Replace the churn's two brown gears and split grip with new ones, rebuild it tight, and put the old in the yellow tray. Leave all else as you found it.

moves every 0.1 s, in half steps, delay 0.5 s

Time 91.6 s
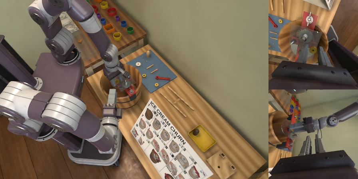C559 R464674352504500600500400500017e446607299 L462706385500600500422500437035e435586396

L498500500500616500500
L498498502500616500500
L498498502500616500500
L498498500500618502500
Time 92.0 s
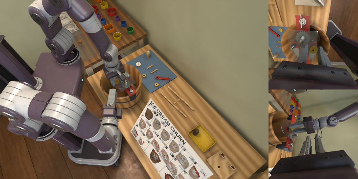C559 R464674352504500600500400500017e446607299 L462706385500600500402500479035e435586396

L498498500500616502500
L498498502500618500500
L498498502500616500500
L498498502500616500500
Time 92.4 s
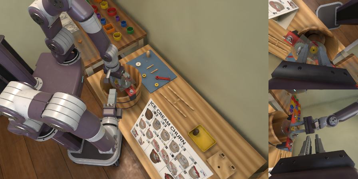C559 R464674352504500600500400500017e446607299 L462706385500600500422500562035e435586396

L498500500500618500500
L498500500500616500500
L498498502500616500500
L498498502500616500500
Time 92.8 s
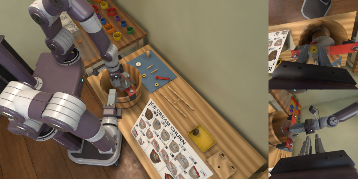C559 R464674352504500600500400500017e446607299 L462706385500600500497500600035e435585396

L498498502500616500500
L498500502500616500500e493504503
L498500502500618500500
L498498502500618500500
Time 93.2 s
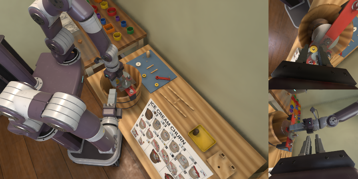C559 R464674352504500600500400500017e446607299 L462706385500600500575500566035e435585396

L498496500500618500500
L498500500500618500500
L500500500498618500500
L500498502498608500500
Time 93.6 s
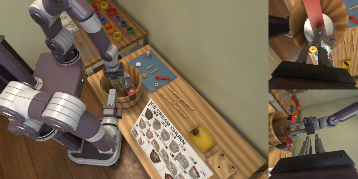C559 R464674352504500600500400500017e445608299 L462707386500600500599500484035e434586396

L498498502500568500500
hold
hold
hold
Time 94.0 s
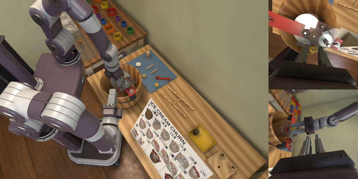C559 R464674352504500600500400500017e446608299 L462706385500600500550500414035e434586396

L498498500500500498465
hold
hold
L500498498
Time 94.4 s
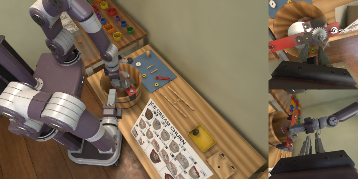C559 R464674352504500600500400500017e446607299 L462706385500600500511500401035e434586396

L500498498498474500500
L500498498498426500500
L500498498500394500500
L501498496500382498500
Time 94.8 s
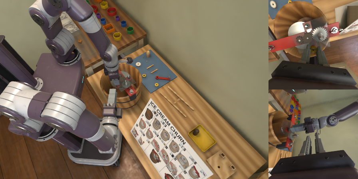C559 R464674353504500600500400500017e446608299 L462706386500600501511500401023e434586396

L501498496500382498500
L500498498498384500500
L500498498498380498500
L500498498500382498500
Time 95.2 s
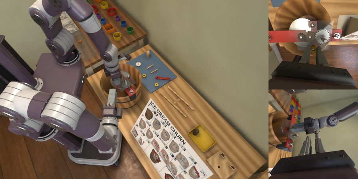C559 R464674352504500600500400500017e446608299 L462706386500600500555500416023e434586396

L500498498500380500500
L500498498498382498500
L500498498500382498500
L498498498500380500500
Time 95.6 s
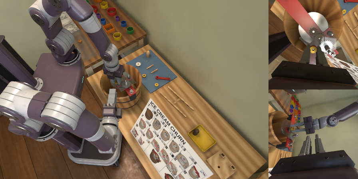C559 R464674352504500600500400500017e446608299 L461706386500600501599500488023e434586396

L498498498500380498500
L498498498500380498500
L498498498498382498500
L501498496498382498500
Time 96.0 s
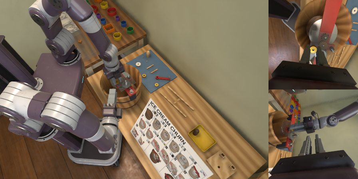C559 R464674352504500600500400500017e446608299 L461706386500600501573500569023e434586396

L501498496500382500500
L500498498500382500500
L498498498500382498500
L498498498500382498500
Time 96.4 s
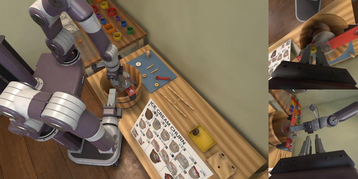C559 R464674353504500600500400500017e446608299 L462706386500600501493499600023e434586396

L498498498498384498500
L500498498498380498500
L500498498500382498500
L501498496500382498500
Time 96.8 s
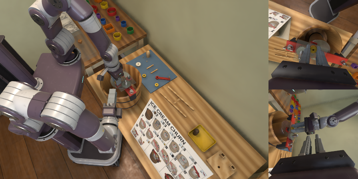C559 R464674353504500600500400500017e446608299 L462706386499600501418499558023e434586396

L501498496500408498500
L501498496498454498500
hold
hold
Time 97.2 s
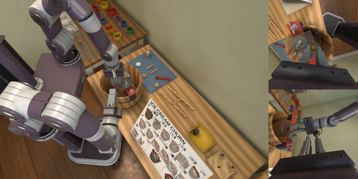C559 R464674353504500600500400500017e446608299 L462706386499600500403499474023e434586397

L501498496500500500515
L501498496500500500512
hold
L496500501
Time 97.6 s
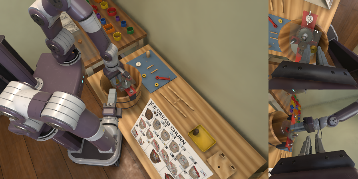C559 R464674353504500600500400500017e446608299 L462706386499600500422500437023e434586397

L495500503498508498500
L498498502498548500500
L498498500500592500500
L498498500500614500500
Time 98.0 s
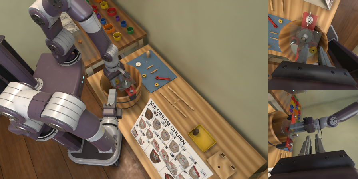C559 R464674352504500600500400500017e446608299 L462706385499600500422500437035e434586396

L498498500500618500500
L498498502500616500500
L498500502500618500500
L498500502500618500500
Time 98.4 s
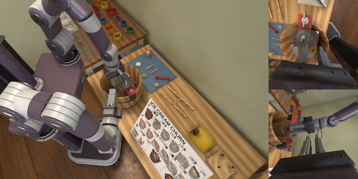C559 R464674352504500600500400500017e446607299 L462706385500600500405500468035e434586396

L498498500500616500500
L498498502500616500500
L498498502500618500500
L498498502500616500500
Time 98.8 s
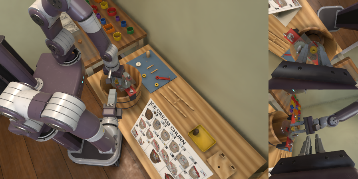C559 R464674352504500600500400500017e446608299 L462706385500600500415500553035e434586396

L498498502500616500500
L498500502500616500500
L498500500500618500500
L498498500502616500500
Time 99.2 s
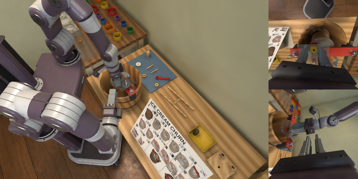C559 R464674352504500600500400500017e446608299 L462706385500600500487500599035e434586396

L498498502502618500500
L498498502500618500500
L498500500500618500500
L498500502500618500500
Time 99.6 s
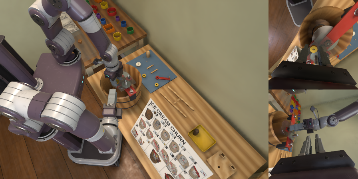C559 R464674352504500600500400500017e446608299 L462706385500600500568500574035e434586396

L498498502500616500500
L498498502500616500500
L498498500500616500500
L500498500500616500500
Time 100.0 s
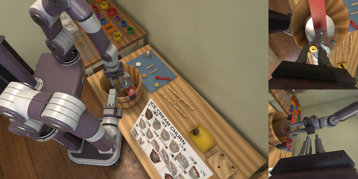C559 R464674352504500600500400500017e446608299 L462706385500600501600500494035e434586396

L500498502500610500500
L498500502500570500500
hold
hold
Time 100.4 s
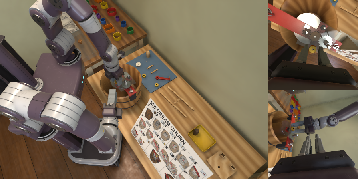C559 R464674352504500600500400500017e446608299 L462706385500600500560500420035e434586396

L498498502
L498498502500500500465
hold
hold
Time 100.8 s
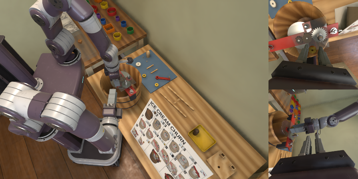C559 R464674352504500600500400500017e446608299 L462706385500600500511500401035e434586396

hold
L501498496498492500500
L500498498498450500500
L500498498500406498500
L500498498500386498500
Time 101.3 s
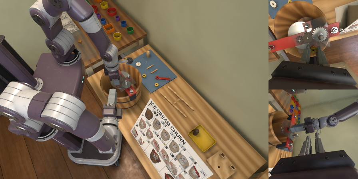C559 R464674353504500600500400500017e446608299 L462706386500600500511500401023e434586396

L500498498500382498500
L500498498500382498500
L500498498498382498500
L501498496498382498500
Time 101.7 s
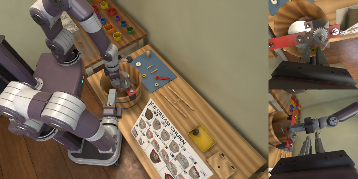C559 R464674353504500600500400500017e446608299 L462706386500600500535500406023e434586396

L501498496500382498500
L501496496500382498500
L500496498498382498500
L500496498498380498500
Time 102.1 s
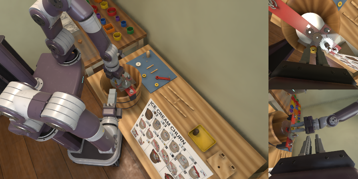C559 R464674352504500600500400500017e446608299 L462706386500600501594500467023e434586396

L500496498500380498500
L501498496500382498500
L501498496500382498500
L501498496498380498500
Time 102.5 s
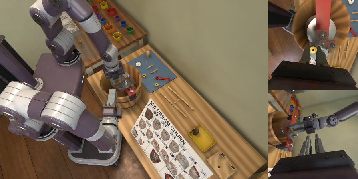C559 R464674353504500600500400500017e446608299 L461706386500600501586500551023e434586396

L501498496498382498500
L501498496500380498500
L501498496500382498500
L501498496498380498500
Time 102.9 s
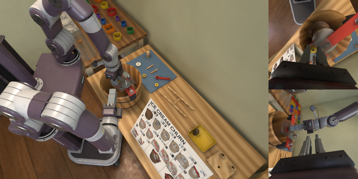C559 R464674353504500600500400500017e446607299 L461706386499600501515499599023e434586396

L500496498498382498500
L500496498498382498500
L500498498500382498500
L500498498500382498500
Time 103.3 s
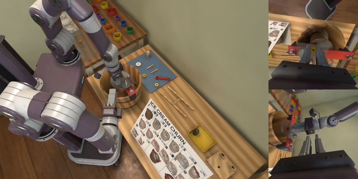C559 R464674352504500600500400500017e446608299 L462706385499600501433498574023e434586396

L500498498498390498500
L500498498498432500500
L500498498500476500500
hold
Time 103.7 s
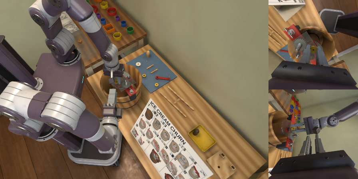C559 R464674352504500600500400500017e446608299 L462706385499600500400499496023e434586396

hold
L500492498
L500488498
L500490498
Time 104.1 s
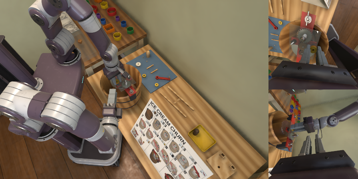C559 R464674353504500600500400500017e446608299 L462706386499600500422499438023e434586396

hold
hold
L498484498
L498470498
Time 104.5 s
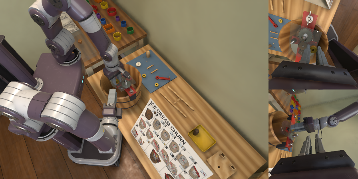C559 R464674352504500600500400500017e446608299 L462705386499600500422500438023e433585397

L496468499
L496472501
L496484501
L498494500
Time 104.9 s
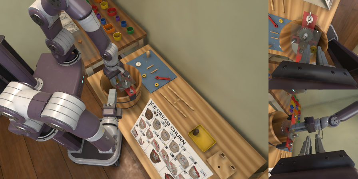C559 R464674352504500600500400500017e446608299 L462704385499600501422500438023e432584397

hold
hold
hold
R498500502e511500498 L498500502e504498499
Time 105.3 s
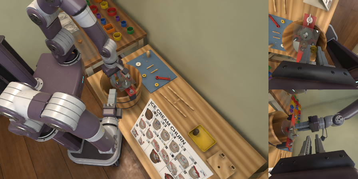C559 R464674352504500600500400500017e446608299 L462698385500600500422500438023e428581399

Re515498495 Le513494496
Re515498495 Le519488493
Re513498494 Le522486492
R498498500e511496496 L498498500e520486491
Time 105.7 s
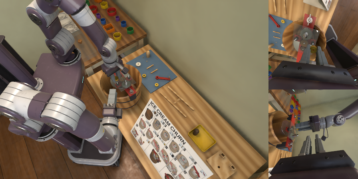C559 R464674352504500600500400500017e446608299 L462698385499600500422500438023e428581399

Re507496497 Le511490496
R496498501e502498498 Le504496499
hold
hold
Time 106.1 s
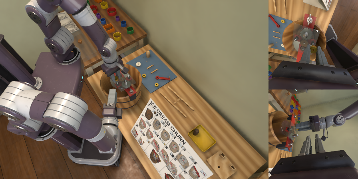C559 R464674352504500600500400500017e449607298 L462698385499600500422500438023e431579397

hold
L503486519500498500500
L507476540500494500500
L515482574500490500500
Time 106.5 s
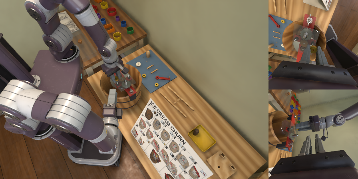C559 R464674352504500600500400500017e450607297 L462698385500600500422500438023e433578397

L523496606500488498500
L530512625502486498500
L533528630504486499500
L536544626504490499500
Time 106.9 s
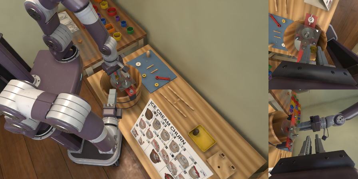C559 R464674352504500600500400500017e450607297 L463696389500600500423499436023e431577399

L539560621
L540578605504504499500
L541594589502510498500
L537606574502514498500
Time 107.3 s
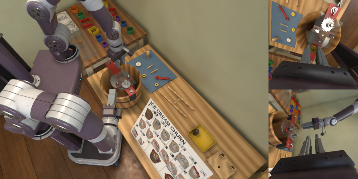C559 R464674352505500600500400500017e450607297 L469698413500600498430499429023e437579412

L534616561503518496500
L530624546503520496500
L524628535503520496500
L516616523503516496500
